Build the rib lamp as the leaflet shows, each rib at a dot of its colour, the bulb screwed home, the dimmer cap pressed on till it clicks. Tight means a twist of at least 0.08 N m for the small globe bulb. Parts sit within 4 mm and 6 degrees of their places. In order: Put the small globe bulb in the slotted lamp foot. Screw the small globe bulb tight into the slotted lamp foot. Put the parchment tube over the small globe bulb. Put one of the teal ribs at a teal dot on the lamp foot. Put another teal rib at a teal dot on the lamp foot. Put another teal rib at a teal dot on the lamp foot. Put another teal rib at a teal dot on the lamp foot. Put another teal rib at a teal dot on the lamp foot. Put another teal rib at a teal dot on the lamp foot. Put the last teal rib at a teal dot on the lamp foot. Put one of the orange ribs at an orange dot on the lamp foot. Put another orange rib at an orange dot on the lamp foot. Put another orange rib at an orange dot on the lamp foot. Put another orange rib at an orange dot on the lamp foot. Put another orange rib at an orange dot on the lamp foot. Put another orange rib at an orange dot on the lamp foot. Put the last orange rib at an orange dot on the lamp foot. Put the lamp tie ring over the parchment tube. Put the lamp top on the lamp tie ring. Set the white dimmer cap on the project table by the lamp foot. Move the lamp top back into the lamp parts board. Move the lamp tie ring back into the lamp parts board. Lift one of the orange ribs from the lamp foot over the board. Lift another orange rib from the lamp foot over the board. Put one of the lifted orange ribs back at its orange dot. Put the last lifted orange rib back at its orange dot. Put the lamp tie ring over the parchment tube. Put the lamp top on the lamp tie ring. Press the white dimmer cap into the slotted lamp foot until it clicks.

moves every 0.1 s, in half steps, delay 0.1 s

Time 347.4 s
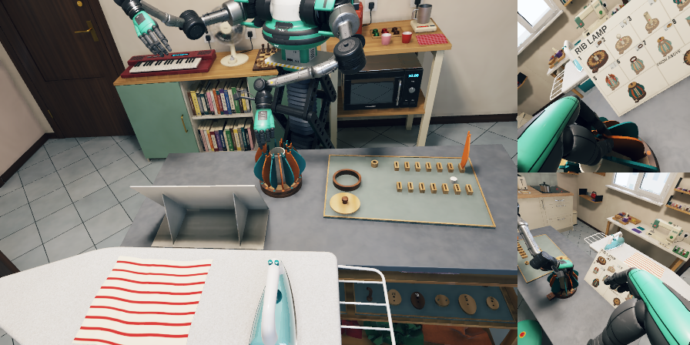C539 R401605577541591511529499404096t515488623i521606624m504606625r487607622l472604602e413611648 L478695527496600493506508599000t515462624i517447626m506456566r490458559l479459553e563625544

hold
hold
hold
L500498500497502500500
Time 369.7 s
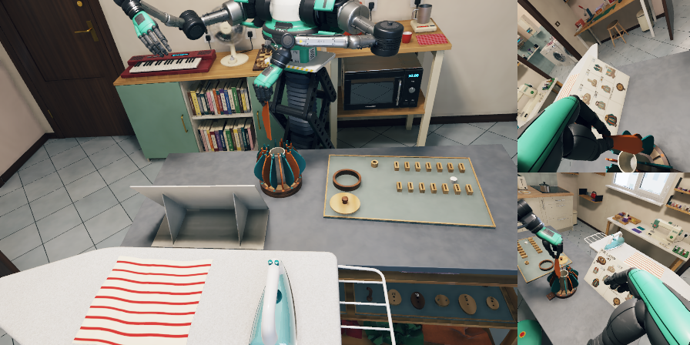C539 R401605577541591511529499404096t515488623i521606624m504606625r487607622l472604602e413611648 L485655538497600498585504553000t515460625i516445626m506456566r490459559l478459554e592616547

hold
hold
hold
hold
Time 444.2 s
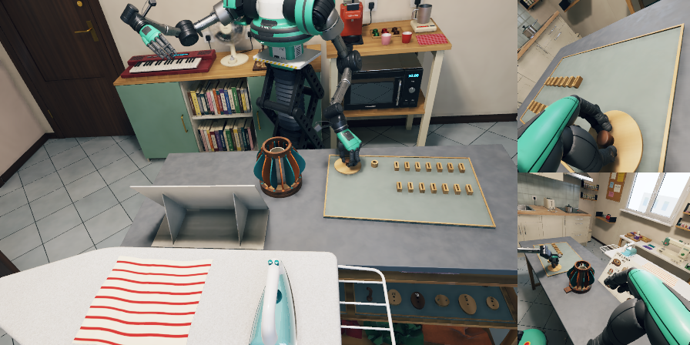C539 R394623609548588504541481411096t515488623i521606624m504606625r487607622l472604602e396631687 L565737539500600500442500581031t516478624i524432625m507430626r490458557l478459552e582672638

Lr500501503
Lr500500502l500500502
Lr500500502l500500502
Lt499500500
Lr500500502l500500502
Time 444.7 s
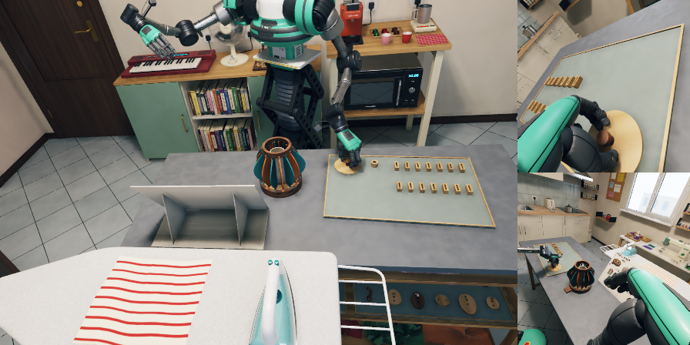C539 R394623609548588504541481411096t515488623i521606624m504606625r487607622l472604602e396631687 L565737539500600500442500581038t515480624i524427625m507426626r490460564l478460558e582672638

Lr500500502
Lr500500502
L500496500r500500502l501500501
L500474500
L501446501
L501418501500498500500l500501501e518490501
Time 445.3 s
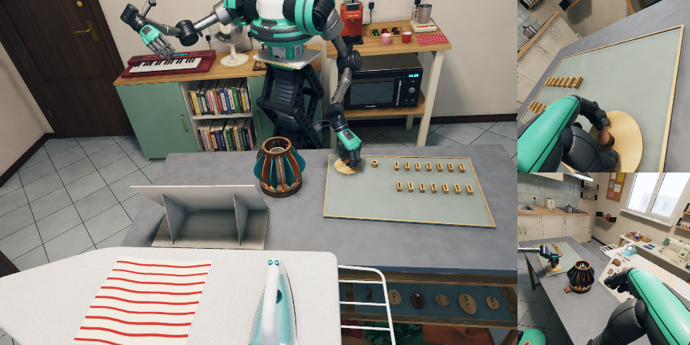C539 R394623609548588504541481411096t515488623i521606624m504606625r487607622l472604602e396631687 L565733539500600500442500581038t515480624i524427625m507426626r490460566l479460559e583672638

L501402501t500498500i500501500m500503500e520490497
L501392501t500497500m500502499e520492491
L500390500t501493499i500503500m500504499r500500498l500500498e517492485
L497388500t501500500i500499500m500501500r500500499l501500500e514494477
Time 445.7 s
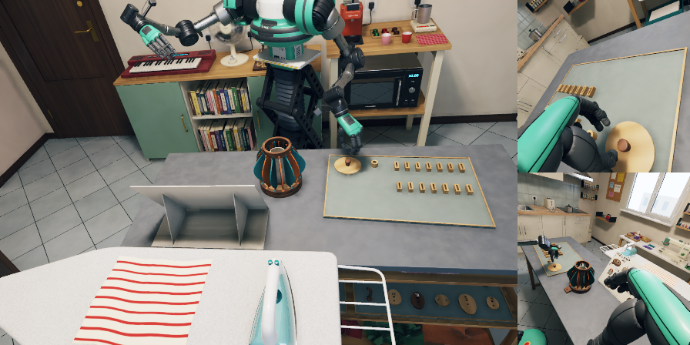C539 R394623609548588504541481411096t515488623i521606624m504606625r487607622l472604602e396631687 L566716539500600499441501581035t515478624i524428625m507428625r490460566l478461560e586670638

L492388500501502501500t500497500i500501500m500503500l501500499
L473396499501508501500t500501500m500501500r500500501l500500501
L450404500501514499500i500500501
L424428499501520499500t500496499i500502500m500502499r500500499l500499500
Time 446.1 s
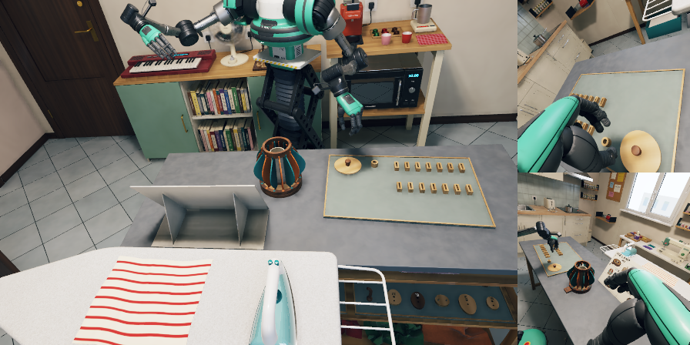C539 R394623609548588504541481411096t515488623i521606624m504606625r487607622l472604602e396631687 L562691539499600499444500583030t515475624i524429625m507431625r490460566l479461559e588670629

L402456501501524499500t500499500i500503500m500501500r500500501l501500500e488504431
L392480500500526500500t500498500i500502499r500499500e484504435
L388492501500526500500t500495500i500503500m500503500r500500498l500500499e476506438
L388500501501528501500t500502500i500500501m500499500r499500500l500500501e466508443
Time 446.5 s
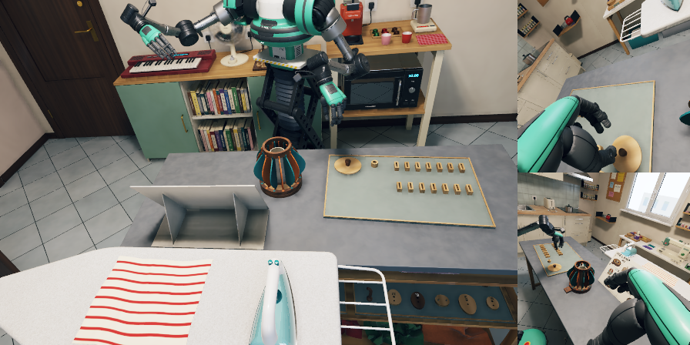C539 R394623609548588504541481411096t515488623i521606624m504606625r487607622l472604602e396631687 L542683539500600500459500591027t515473624i524431625m507432625r490460566l479461559e585671616

L387500500501528501500t500498500i500502500m500501500r500500499l500500499e459508444
L385502502500528503500t499503501i500501500m500499501r500500501l500500501e453508447
L385502502499528501500
L385502502499528501500r500500501
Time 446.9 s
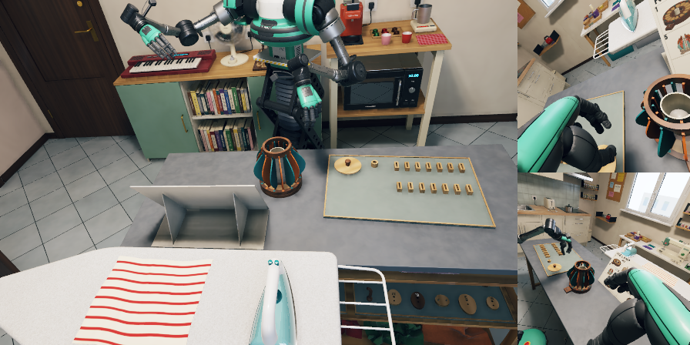C539 R394623609548588504541481411096t515488623i521606624m504606625r487607622l472604602e396631687 L521683539500600500475500597025t515472624i524433625m507433625r490460565l479461559e578672607

L388500501499528501500t500501500i500499500
L402500501500524503500
L419500501500520503500
L450500500500512503500
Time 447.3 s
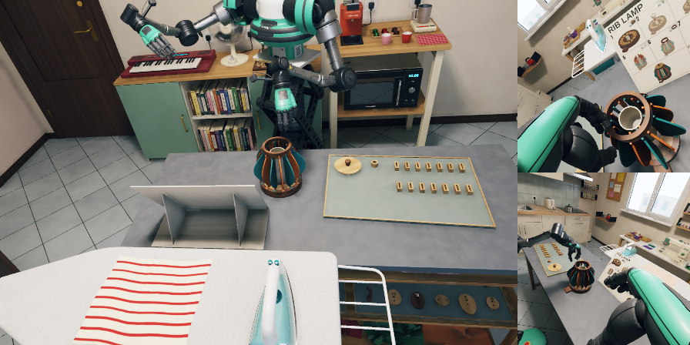C539 R394623609548588504541481411096t515488623i521606624m504606625r487607622l472604602e396631687 L499684539501600500493500600027t515474624i524432625m507432626r490460566l478461560e566673598

hold
hold
hold
hold
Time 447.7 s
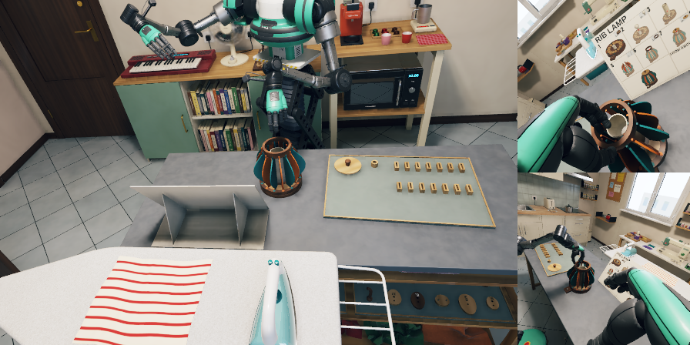C539 R394623609548588504541481411096t515488623i521606624m504606625r487607622l472604602e396631687 L493684539500600500498500600027t515474624i524432625m507432626r490460566l478461560e562673596

L504516501492510500500
L509534503483518500500
L511544503482520502500
L510542504484516502500
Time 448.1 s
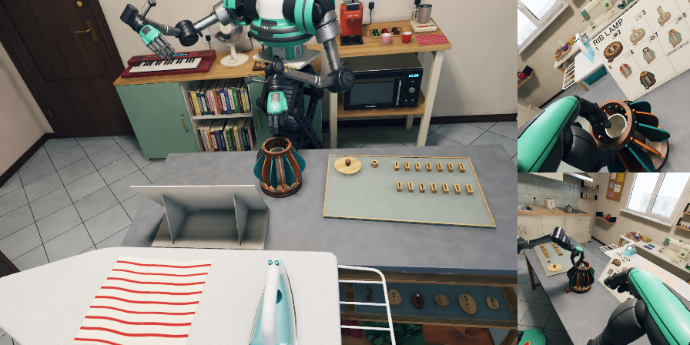C539 R394623609548588504541481411096t515488623i521606624m504606625r487607622l472604602e396631687 L494688538500600493506507600027t515474624i524432625m507432626r490460566l478461560e570673600

L506540503492510500500
L501534501
L499520499
L499508499
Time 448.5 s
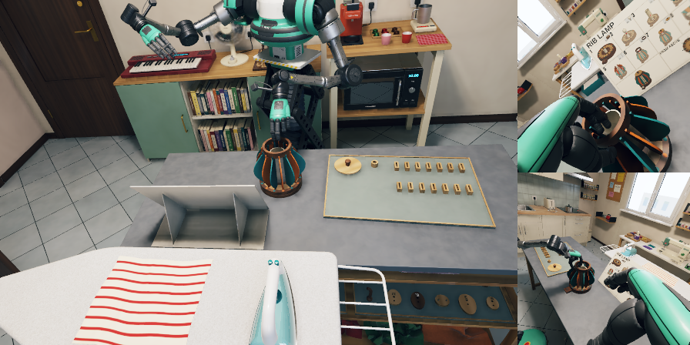C539 R394623609548588504541481411096t515488623i521606624m504606625r487607622l472604602e396631687 L495696539499599488512512598027t515475624i524432625m507432626r490460566l478461560e574673603

hold
L501500501499500501500t500497500i500503500m500503500
Lt500495500i500505500m500506500
Lt500495500i500505500
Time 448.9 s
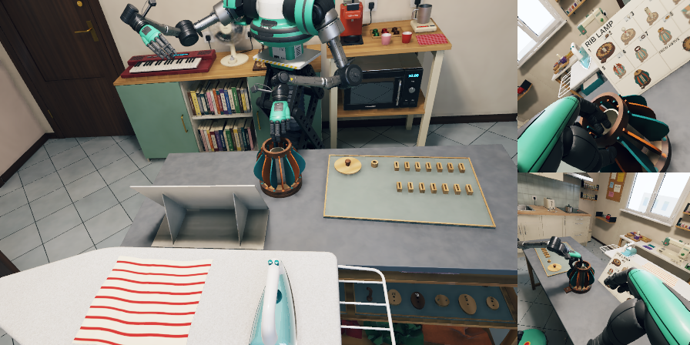C539 R394623609548588504541481411096t515488623i521606624m504606625r487607622l472604602e396631687 L495697539498599487512513598025t515473624i524433625m507434626r490460566l478461560e575673604

Lt500495500i500505500m500506500
Lt500496500i500505500m500506500
Lt500496500i500505500m500506500
Lt500496500i500505500m500506500
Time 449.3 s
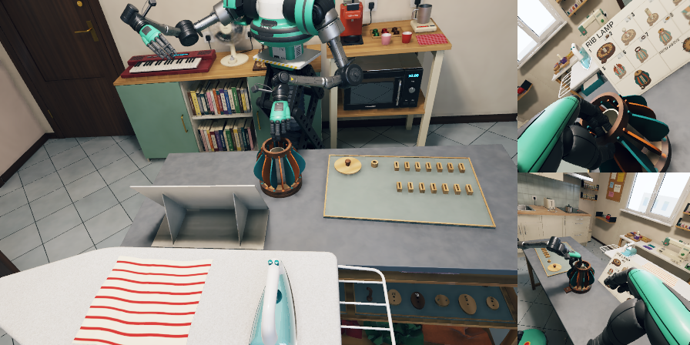C539 R394623609548588504541481411096t515488623i521606624m504606625r487607622l472604602e396631687 L495696539498599487512513598013t515468624i524439625m507440626r490460566l478461560e575673604

Lt500495500i500505500m500506500
Lt500499500i500506500m500501500
Lt500497499i500502499m500502499
Lt501491497i499503498m499504497r500500499l500500499
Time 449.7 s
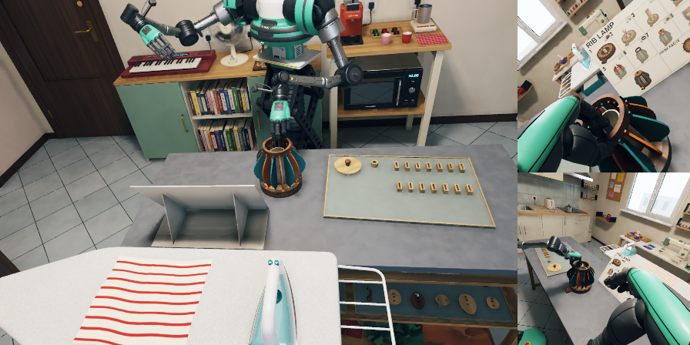C539 R394623609548588504541481411096t515488623i521606624m504606625r487607622l472604602e396631687 L495696538498599487512513598007t515466625i524444626m507445626r490460566l478461560e575673604

Lt502484494i498505497m499508496r500500497l501500497
Lt502481493i498508497m499509496
Lr500500497
Lr500500497l501499497
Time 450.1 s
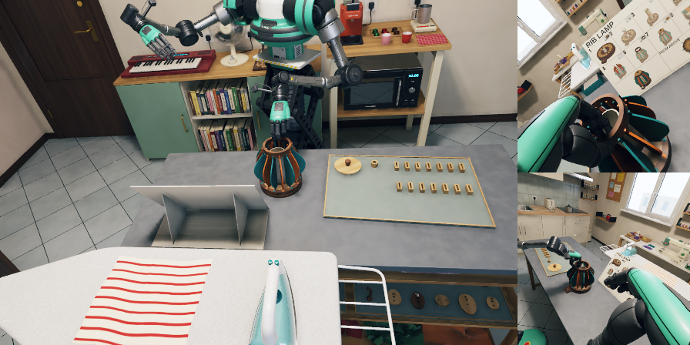C539 R394623609548588504541481411096t515488623i521606624m504606625r487607622l472604602e396631687 L495696539498599487512513598004t515464624i524444625m506445625r490460563l479461557e575673604

Lt502483494
Lr500500497
L500500500r500500497l500500498
L500494500
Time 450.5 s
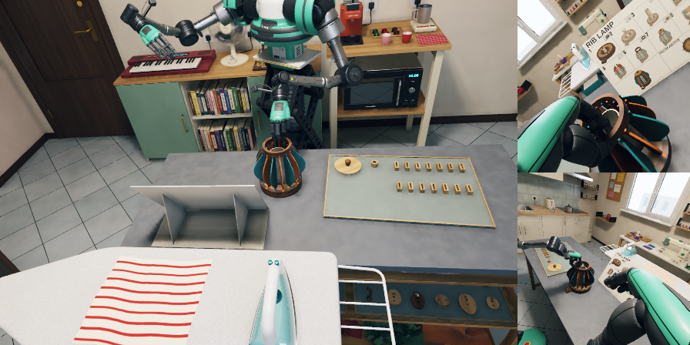C539 R394623609548588504541481411096t515488623i521606624m504606625r487607622l472604602e396631687 L495696539498599487512513598004t515464624i524444625m506446625r490460560l479460554e575673604

L500484500r500499497l500500498e500496489
L501474499
L501466499
L500456500t501483494r499499499l500499499
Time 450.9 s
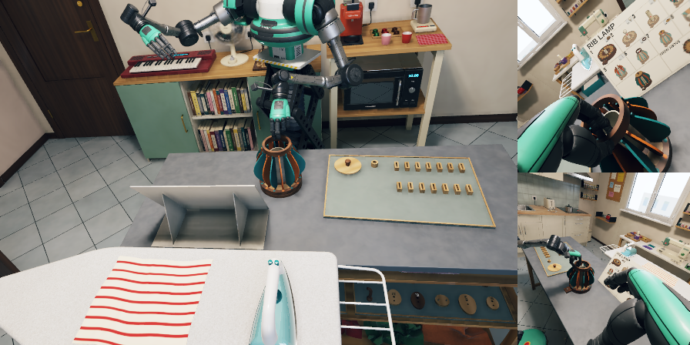C539 R394623609548588504541481411096t515488623i521606624m504606625r487607622l472604602e396631687 L495693538498599487512513598004t515464624i524444625m506445626r490459557l479460552e575672602

L500452500
L500466500
Lr500498499l500499499
L500498500
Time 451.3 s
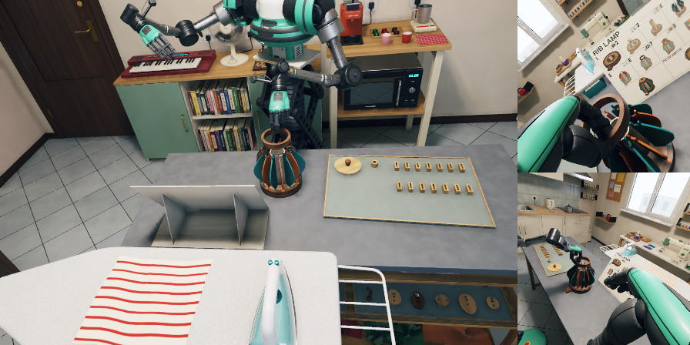C539 R394623609548588504541481411096t515488623i521606624m504606625r487607622l472604602e396631687 L495685538498599487512513598004t515464624i524444625m506445626r490458557l478459551e573672600

hold
hold
L504498498
L525498491500496500500
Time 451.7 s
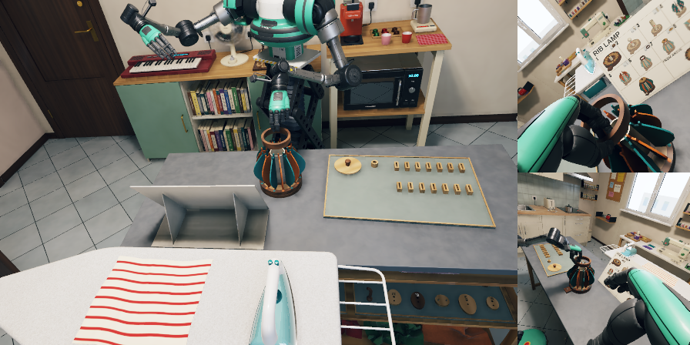C539 R394623609548588504541481411096t515488623i521606624m504606625r487607622l472604602e396631687 L495685538498599487512513598004t515464624i524444625m506445626r490457556l478458551e573672600

L550498479500492500500
L573498470500488500500
L584498467501488499500
L587498464501486499500
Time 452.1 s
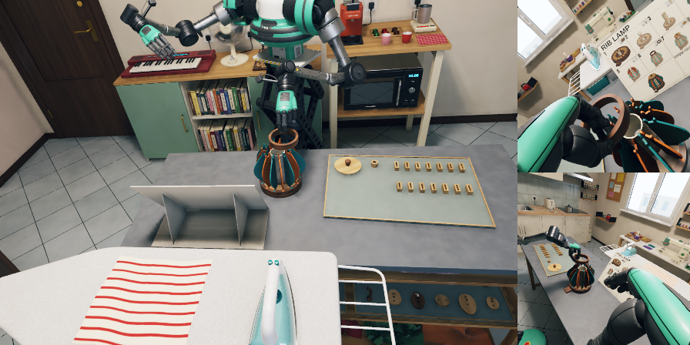C539 R394623609548588504541481411096t515488623i521606624m504606625r487607622l472604602e396631687 L506685534499599487506513599004t515464624i524444625m506445626r490457556l478458551e581669603

L587496464499486499500e546480519
L587498464499486499500
L585498465499488499500
L584498464500486500500
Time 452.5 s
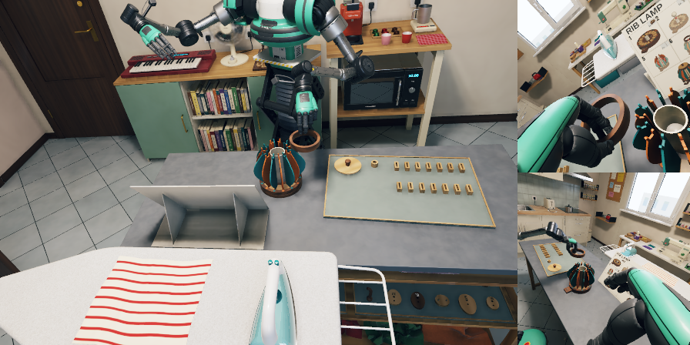C539 R394623609548588504541481411096t515488623i521606624m504606625r487607622l472604602e396631687 L524685527500599487497513599004t515464624i524444625m506445626r490457556l478458551e589666607

L587500464500486500500
L587508464499486499500
L583520465499488499500
L573538470500488500500
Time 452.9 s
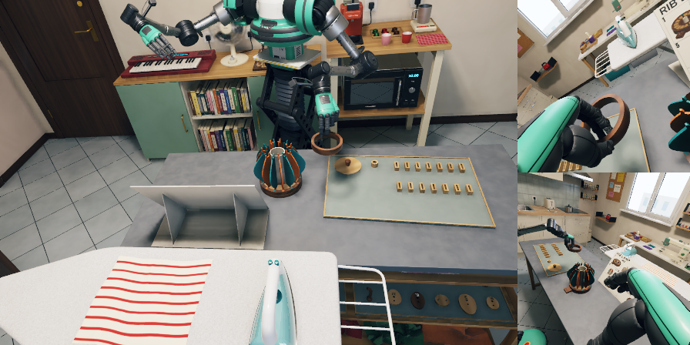C539 R394623609548588504541481411096t515488623i521606624m504606625r487607622l472604602e396631687 L542685520502599487488513598004t515464624i524444625m506445626r490457556l478458551e593665613

L563556474500490500500e509498522
L546572480499492499500e505500521
L528584488
L513590495
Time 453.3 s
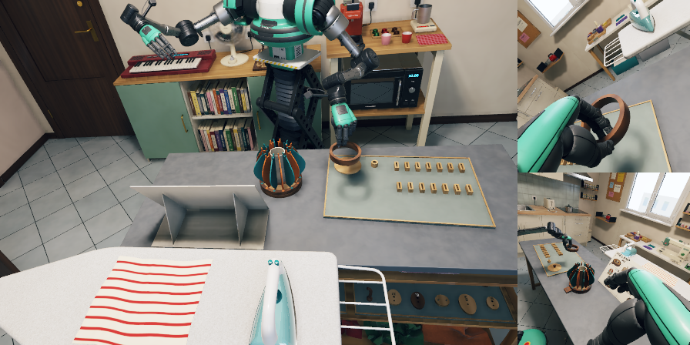C539 R394623609548588504541481411096t515488623i521606624m504606625r487607622l472604602e396631687 L554698515502599488482513598004t515464624i524444625m506445626r490457556l478458551e594665617

L504592498
L500592500
L497592500
L496592502e477516503
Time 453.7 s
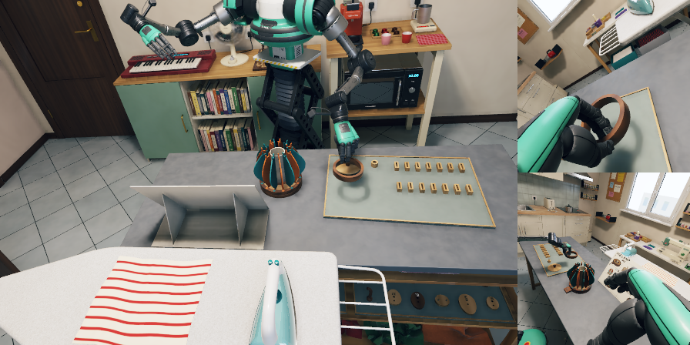C539 R394623609548588504541481411096t515488623i521606624m504606625r487607622l472604602e396631687 L556717514503599488482513597004t515464624i524444625m506445626r490457556l478458551e590668620

L497586500e479514499
L497566500
L497546500t502484495m499510495
L499534501
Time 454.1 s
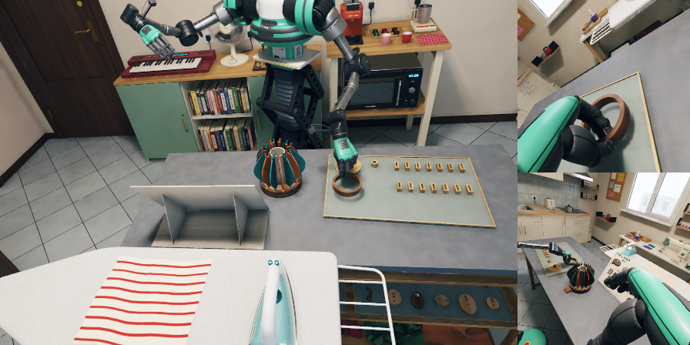C539 R394623609548588504541481411096t515488623i521606624m504606625r487607622l472604602e396631687 L555733514503599488482513597004t515464624i524444625m506445626r490457556l478458551e586671620

L500526500t501488496i499506498m499507496
L500514500t500496499i500502499m500502499
Lt500501500i500499500m500499500
Lm500498500
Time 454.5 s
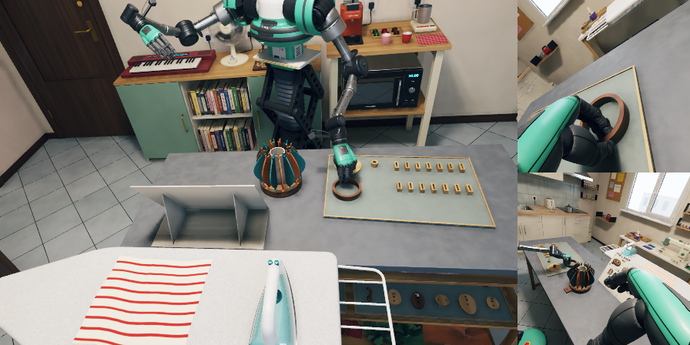C539 R394623609548588504541481411096t515488623i521606624m504606625r487607622l472604602e396631687 L555738515503599487482513597006t515465624i524444625m506445626r490457556l478458551e584672620

Lt500501500i500498500m500498500
Lt500502500i500497500m500497500
Lt500506500i500494500m500493500r500501501l500501501
Lt500507500i500493500m500491500r500501502
Lt500504500m500494500r500502506l500501504
